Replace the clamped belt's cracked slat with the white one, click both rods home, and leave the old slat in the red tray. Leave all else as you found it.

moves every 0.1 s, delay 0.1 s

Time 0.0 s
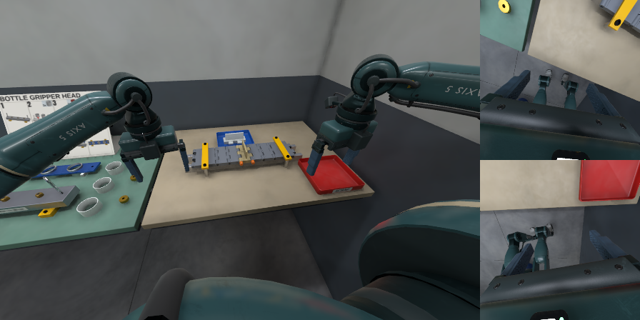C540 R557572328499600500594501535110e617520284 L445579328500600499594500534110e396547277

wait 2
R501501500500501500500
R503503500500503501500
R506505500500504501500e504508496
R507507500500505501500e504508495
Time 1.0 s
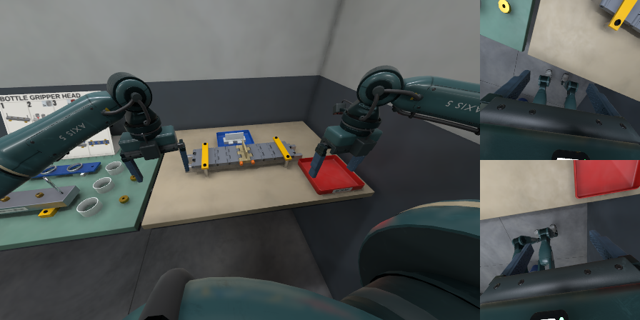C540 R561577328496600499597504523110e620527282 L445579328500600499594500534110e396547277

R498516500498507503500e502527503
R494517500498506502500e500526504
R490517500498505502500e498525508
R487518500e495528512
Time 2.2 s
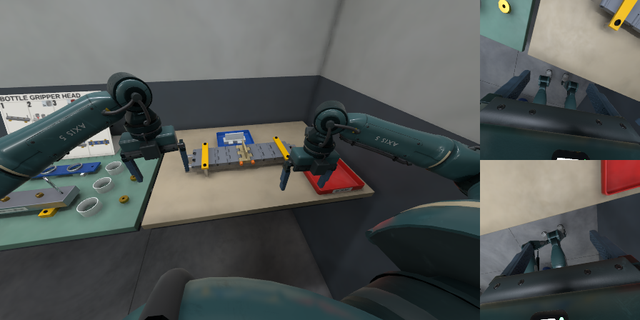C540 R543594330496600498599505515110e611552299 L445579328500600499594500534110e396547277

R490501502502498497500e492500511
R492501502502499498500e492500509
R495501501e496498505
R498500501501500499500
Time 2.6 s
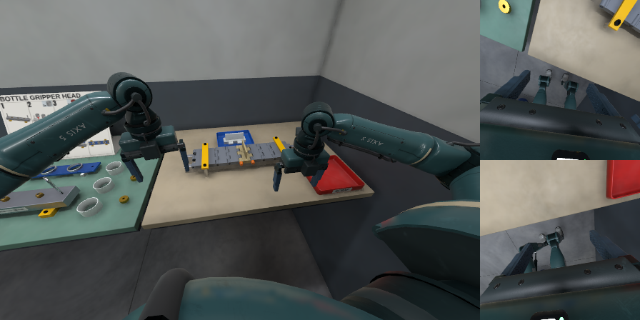C540 R539594330499600500599501517110e608552303 L445580328500600499594500534110e396547277

hold
hold
hold
B502499500
B511496500
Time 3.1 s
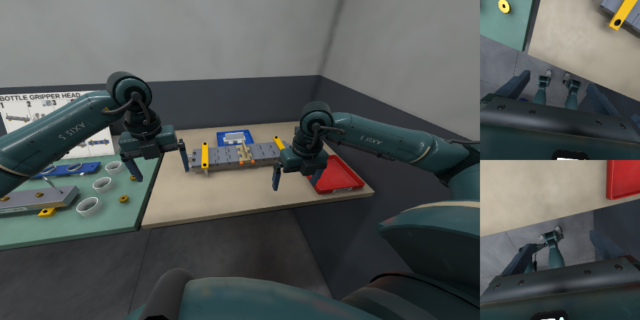C540 R542595331500600501599500516110e610553304 L448580330500600499594500533110e399548279

B524492500
B537488500
B547485500
B554482500
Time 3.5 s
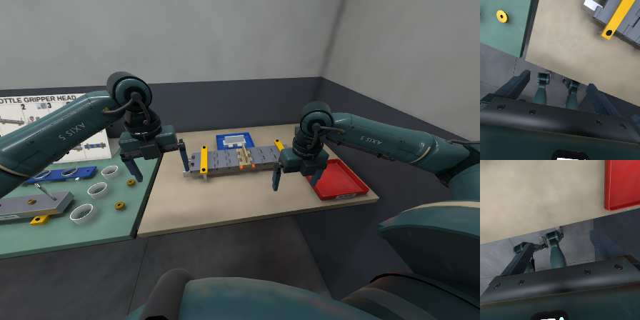C539 R543592332500600501599500516110e611550305 L448578330500600500594500533110e399546279

B558481500
B559480500
B556482500
R500500499 B549484500
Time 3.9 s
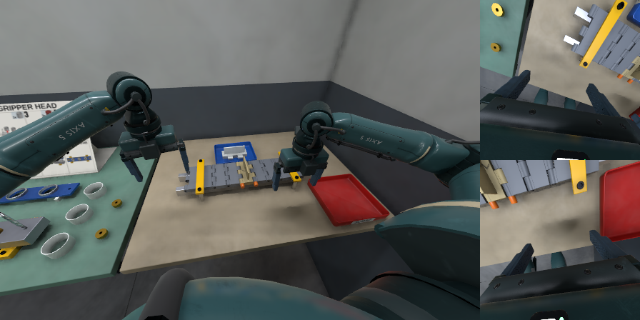C540 R537593339500600501599500517110e605550315 L442578337500600499594500534110e394546288

B540487500
B529490500
B516494500
hold
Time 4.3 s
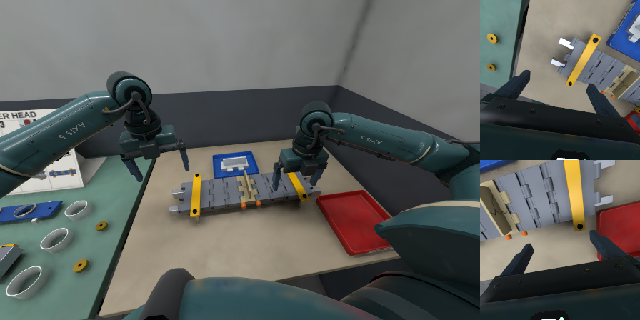C540 R542595330500600500599500515110e610553302 L448580329500600499595500532110e399548278

hold
hold
hold
hold
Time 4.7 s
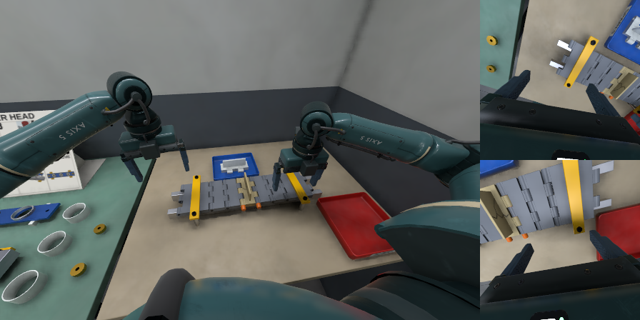C539 R543593331500600501599500516110e611550304 L448578329500600499594500533110e400546278

hold
L505502499500501499460
L511504499501501498460e502497502
L521508498501502496460e501493501
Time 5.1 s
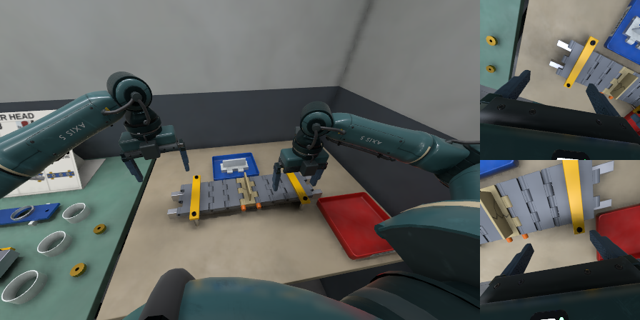C539 R543593331500600501599500516110e611550304 L449578329500600499595500533106e400546278

L529511496502503494460e503491503
L538514495502504492460e507500505
L543515494502505491460
L545515494502505491468
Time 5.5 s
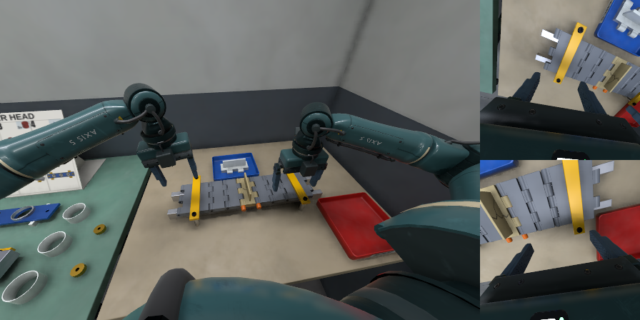C540 R542594332500600501598500517110e611551306 L463585328510599502595490529065e403547279

L545515494502505491500
L545515494502505491500
L544516494503505491500
L542519494503504490500
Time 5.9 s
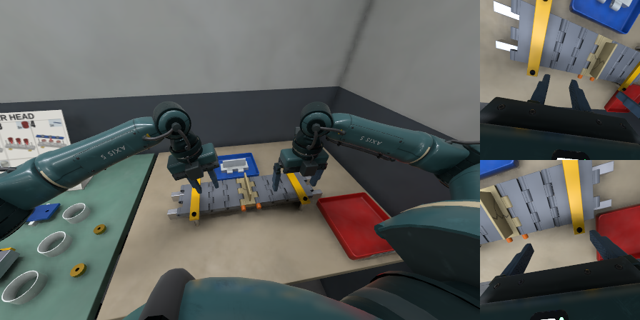C540 R542594332500600501598500517110e611551306 L480591325521598503595479522038e408552282

L539522496502504491500
L531525498501503494500
L522526499
L513521500
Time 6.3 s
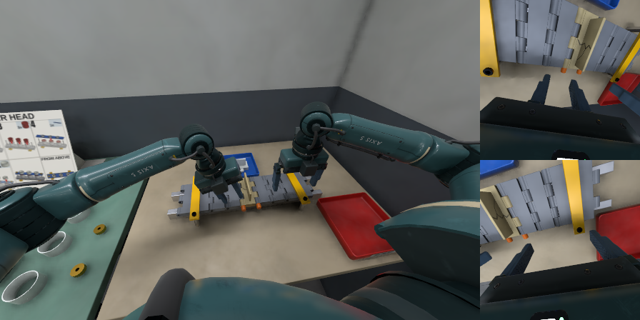C540 R542594332500600501598500517110e611551306 L498602324533594505593467516038e416561284

L507514500
L502506501
L500502500
hold
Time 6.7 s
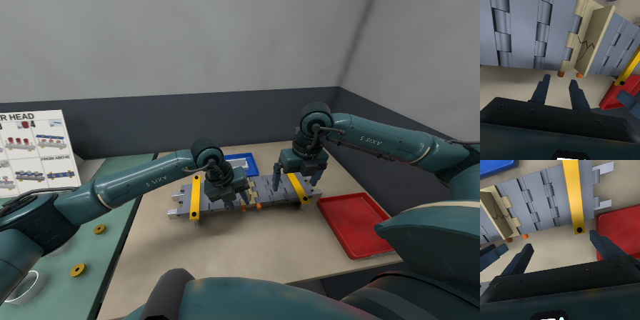C540 R542594332500600501598500517110e611551306 L500607324533594505593466516038e418563284

hold
L502505500
L505511501
L507517501
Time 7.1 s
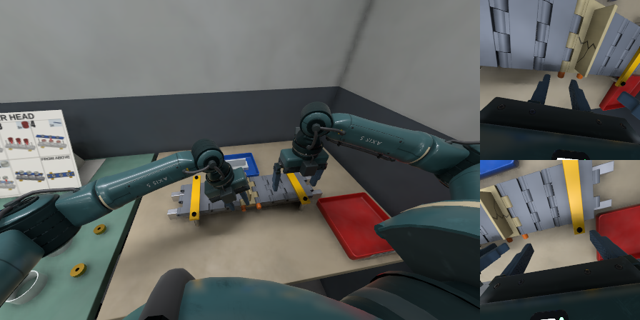C540 R542594332500600501598500517110e611551306 L501609324533594505593466516038e419564284

L507519501
L507517501
L506514501
L503508501
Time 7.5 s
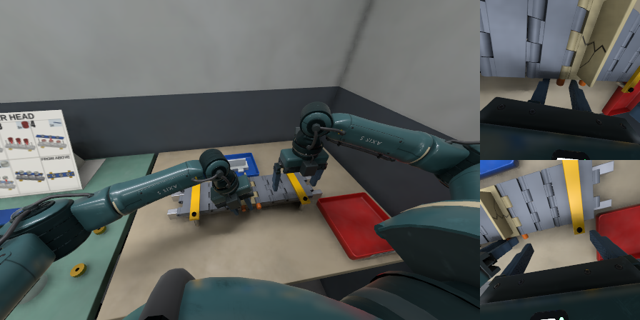C540 R542594332500600501598500517110e611551306 L504616324533594505593466516038e422567284

hold
L500500500
L500500500500500500462
L500500500
hold
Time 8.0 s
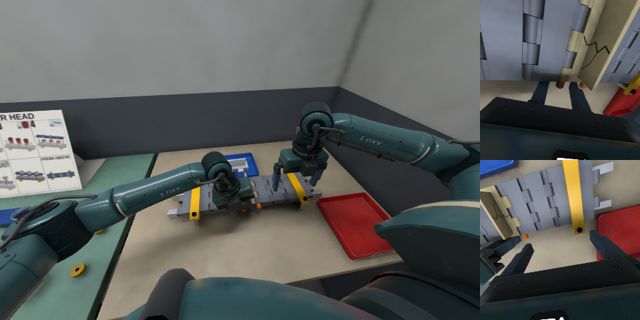C540 R542594332500600501598500517110e611551306 L504617324533594505593466516033e422568284

hold
hold
hold
hold
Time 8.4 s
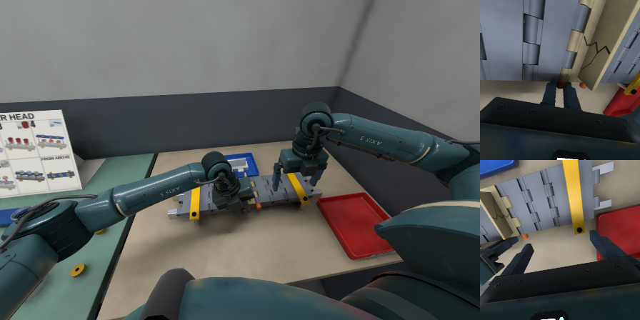C540 R542594332500600501598500517110e611551306 L504617324533594505593466516014e422568284

hold
L500500498
L500500496
L501500494
L501500492
L500500495
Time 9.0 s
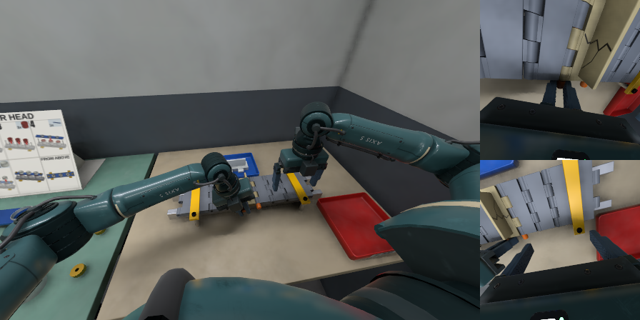C540 R542594332500600501598500517110e611551306 L504617323533594505593466516014e421568283

L500500496
L500500495
L500500495
hold
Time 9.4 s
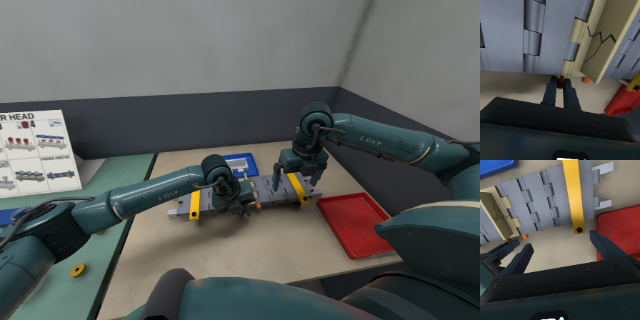C540 R542594332500600501598500517110e611551306 L505617321533594505593466516014e421568283

hold
L500500500
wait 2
L500500498
L500500495
L501500490
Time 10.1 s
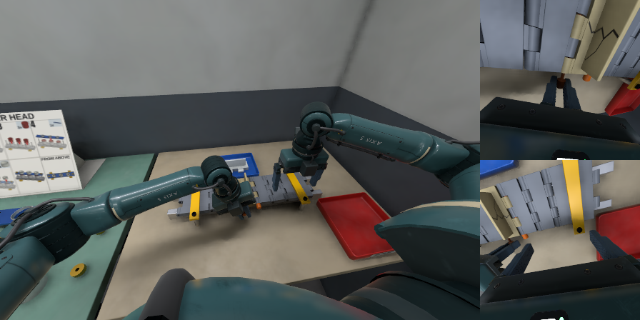C540 R542594332500600501598500517110e611551306 L505617320533594505593466516014e420568283

L502500486
L503500483
L503500482
L503500482
